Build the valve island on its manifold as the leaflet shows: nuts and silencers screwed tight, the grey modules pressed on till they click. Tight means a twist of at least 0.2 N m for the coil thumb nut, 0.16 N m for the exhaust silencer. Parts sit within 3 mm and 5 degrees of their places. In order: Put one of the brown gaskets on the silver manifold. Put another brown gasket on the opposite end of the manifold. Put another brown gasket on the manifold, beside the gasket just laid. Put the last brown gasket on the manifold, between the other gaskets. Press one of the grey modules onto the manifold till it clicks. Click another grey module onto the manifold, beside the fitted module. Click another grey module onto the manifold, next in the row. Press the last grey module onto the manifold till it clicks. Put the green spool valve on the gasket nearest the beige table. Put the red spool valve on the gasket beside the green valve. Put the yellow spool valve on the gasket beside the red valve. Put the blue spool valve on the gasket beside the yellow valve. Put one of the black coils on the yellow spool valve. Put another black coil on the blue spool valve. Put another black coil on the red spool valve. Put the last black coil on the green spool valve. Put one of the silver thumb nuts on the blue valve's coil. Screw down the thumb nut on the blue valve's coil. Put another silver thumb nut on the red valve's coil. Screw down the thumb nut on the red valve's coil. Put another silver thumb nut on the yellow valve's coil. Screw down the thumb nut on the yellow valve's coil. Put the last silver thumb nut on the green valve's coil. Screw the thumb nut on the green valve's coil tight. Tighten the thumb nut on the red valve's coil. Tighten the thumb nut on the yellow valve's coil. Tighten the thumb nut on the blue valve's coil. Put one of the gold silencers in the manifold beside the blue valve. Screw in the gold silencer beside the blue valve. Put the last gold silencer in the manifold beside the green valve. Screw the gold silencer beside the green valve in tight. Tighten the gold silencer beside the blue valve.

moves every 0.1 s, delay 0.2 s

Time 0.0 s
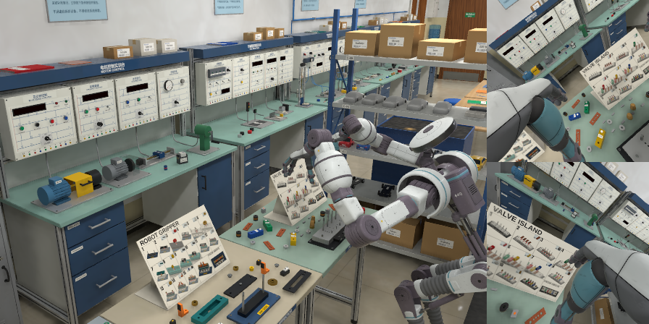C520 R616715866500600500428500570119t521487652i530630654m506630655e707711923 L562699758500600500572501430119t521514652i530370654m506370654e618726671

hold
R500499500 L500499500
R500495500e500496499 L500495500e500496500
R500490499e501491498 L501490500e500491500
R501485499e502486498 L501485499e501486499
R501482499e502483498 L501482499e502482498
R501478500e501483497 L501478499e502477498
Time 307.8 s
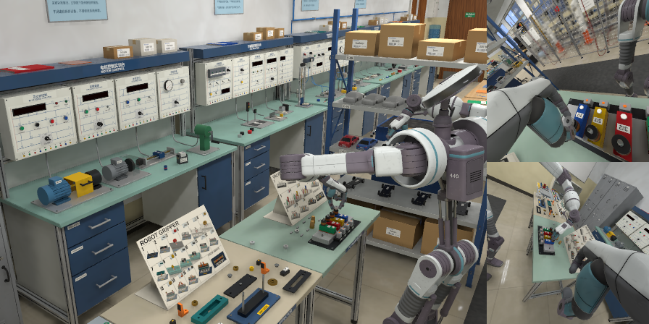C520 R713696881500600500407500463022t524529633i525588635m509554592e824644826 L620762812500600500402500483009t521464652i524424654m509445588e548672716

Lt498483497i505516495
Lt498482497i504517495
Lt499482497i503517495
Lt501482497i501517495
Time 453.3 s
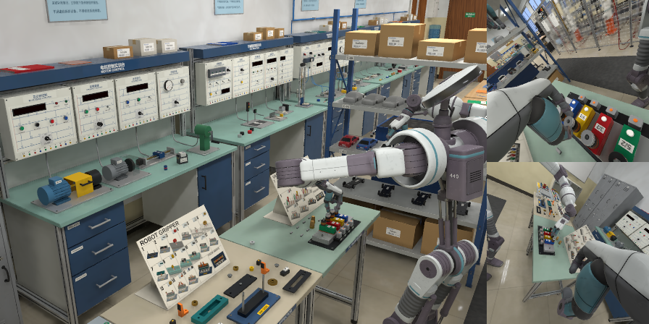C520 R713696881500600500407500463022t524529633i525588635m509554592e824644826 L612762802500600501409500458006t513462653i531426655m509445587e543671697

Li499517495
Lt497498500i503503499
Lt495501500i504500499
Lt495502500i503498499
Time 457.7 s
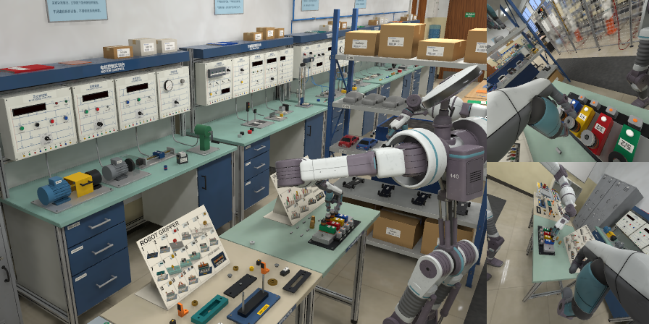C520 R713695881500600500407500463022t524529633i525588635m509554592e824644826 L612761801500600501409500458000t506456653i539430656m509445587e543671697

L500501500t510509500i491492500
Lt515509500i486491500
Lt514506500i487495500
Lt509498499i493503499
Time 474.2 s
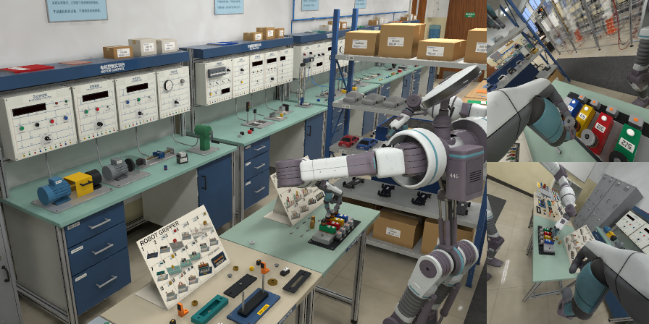C520 R713696881500600500407500463022t524529633i525588635m509554592e824644826 L612762802500600501409500458009t520464653i524424655m509445587e543672697

Lt498482496i505516495
Lt499481497i504517495
Lt500481497i504518495
Lt501481497i501518495
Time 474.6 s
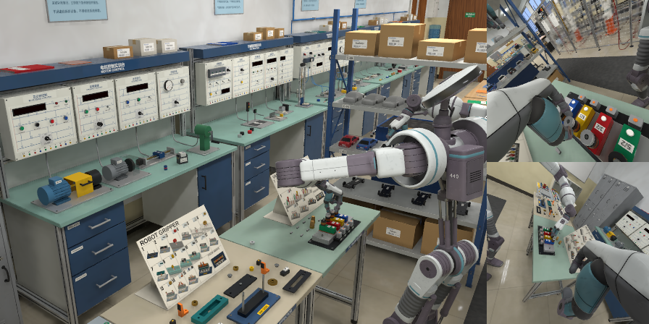C520 R713696881500600500407500463022t524529633i525588635m509554592e824644826 L612762802500600501409500458007t514462653i530425655m509445587e543672697

Lt503482498i499518495
Lt497497500i502503500
Lt496500500i503500500
Lt495502500i504499500
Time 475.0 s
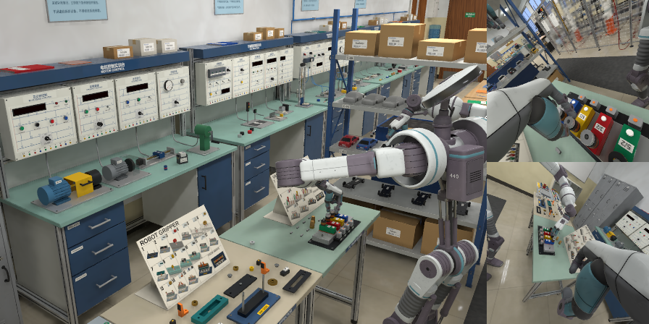C520 R713695881500600500407500463022t524529633i525588635m509554592e824644826 L612762802500600501409500458000t507457653i538430655m509445587e543672697

Lt498504500i501497499
Lt505507500i495493499
Lt512509500i488491500
Lt516508500i486492500
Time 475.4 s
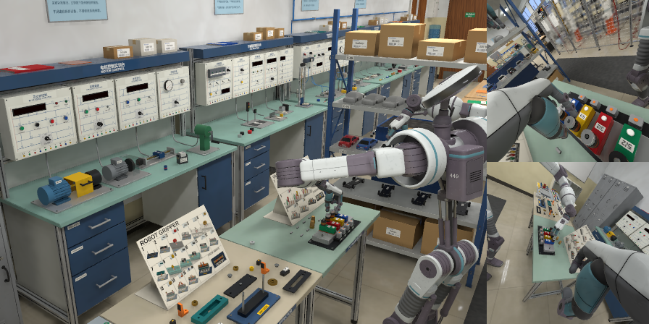C520 R713696881500600500407500463022t524529633i525588635m509554592e824644826 L612762802500600501409500458004t505461653i539427655m509445587e543672697

Lt512503500i489498500
Lt507494499i495506499
Lt503486497i499514497
Lt503483496i502517496
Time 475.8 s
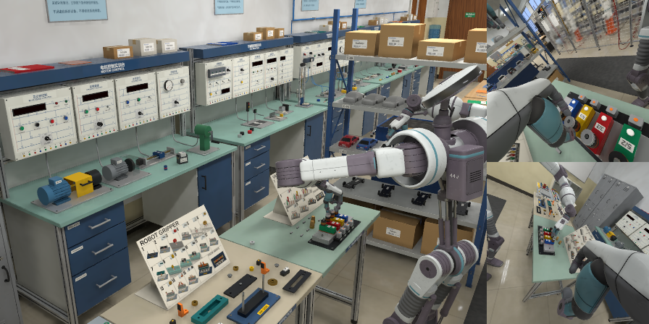C520 R713696881500600500407500463022t524529633i525588635m509554592e824644826 L612762802500600501409500458014t520467653i525420655m509445587e543672697

Lt499484496i502516496
Lt498484496i503516495
Li504516495
Lt498483496i505516495
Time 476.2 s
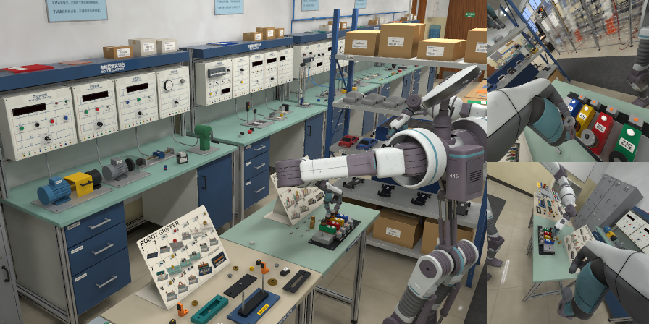C520 R713696881500600500407500463022t524529633i525588635m509554592e824644826 L612762802500600501409500458009t519464653i524424655m509445587e543672697

Lt499482497i505517495
Lt499481497i503517495
Lt501481497i502518495
Lt502481497i500518495
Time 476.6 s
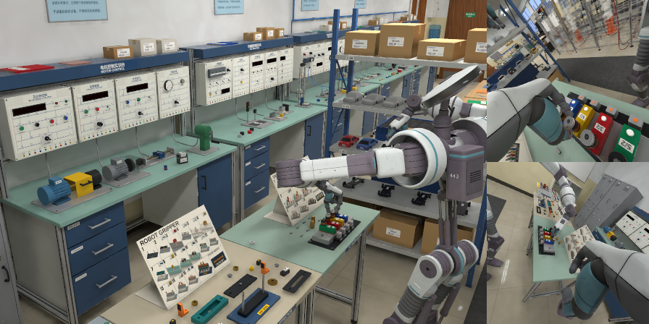C520 R713696881500600500407500463022t524529633i525588635m509554592e824644826 L612762802500600501409500458006t513461653i531426655m509445587e543672697

hold
Lt497499500i503502499
Lt495502500i504499499
Lt496503500i503498499
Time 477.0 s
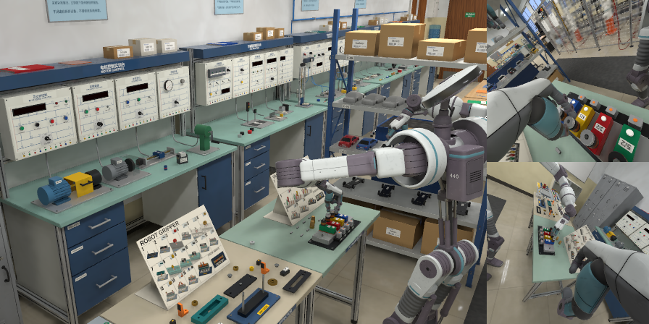C520 R713695881500600500407500463022t524529633i525588635m509554592e824644826 L612762801500600500409500458000t507456653i537430655m509445587e543672697

Lt502506500i498495500
Lt509509500i491492500
Lt515509500i486492500
Lt514505500i487495500
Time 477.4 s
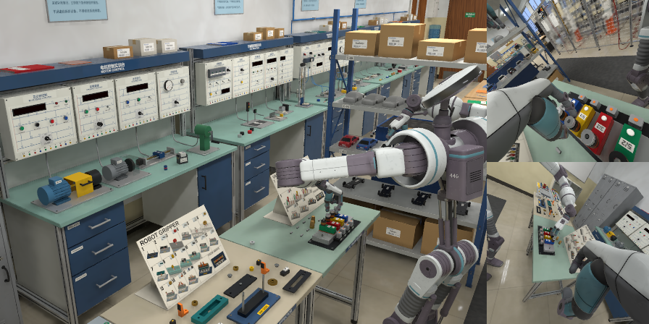C520 R713696881500600500407500463022t524529633i525588635m509554592e824644826 L612762802500600501409500458005t505461653i539426655m509445587e543672697

Lt509498500i492502500
Lt505489498i498511498
Lt503484497i501516497
Lt499484496i502516496
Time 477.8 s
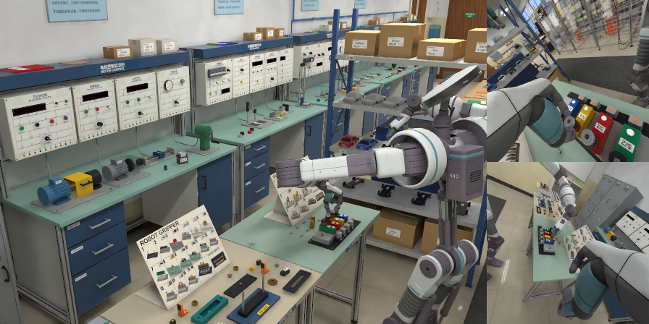C520 R713696881500600500407500463022t524529633i525588635m509554592e824644826 L612762802500600501409500458011t521465653i524423655m509445587e543672697

Li503516495
Lt498484496i504516495
Lt498483496i505516495
Lt499482497i505516495
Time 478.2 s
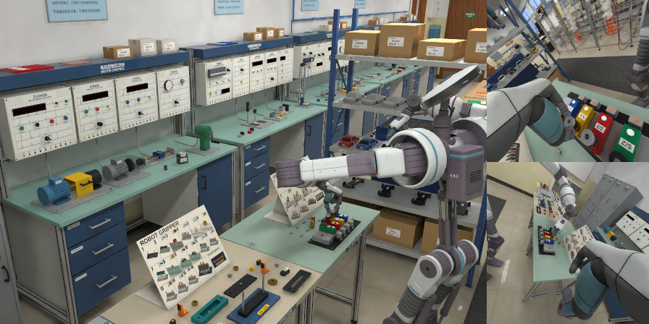C520 R713696881500600500407500463022t524529633i525588635m509554592e824644826 L612762802500600501409500458009t519464653i524424655m509445587e543672697

Lt499481497i504517495
Lt500481497i502518495
Lt502481497i501518495
Li499518495
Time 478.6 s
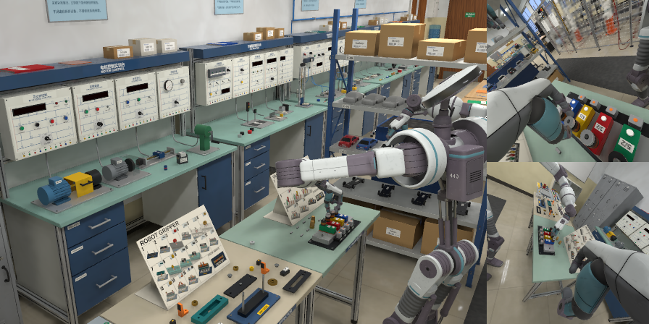C520 R713695881500600500407500463022t524529633i525588635m509554592e824644826 L612762802500600501409500458004t511460653i533427655m509445587e543672697

Lt497498500i503503499
Lt495501500i503500499
Lt495502500i503498499
Lt500504500i500496500
